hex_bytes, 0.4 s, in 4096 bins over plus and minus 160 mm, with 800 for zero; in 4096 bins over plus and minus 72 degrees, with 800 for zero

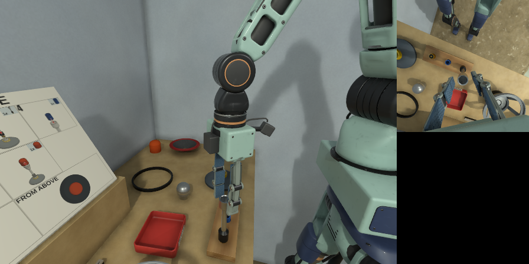R 61 299 363, 0 100 0, 38 0 -93, 50. Base. Camera 455, 0 35 94, 100 1 0

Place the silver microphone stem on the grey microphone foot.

8037FF85C800800800A29800800800
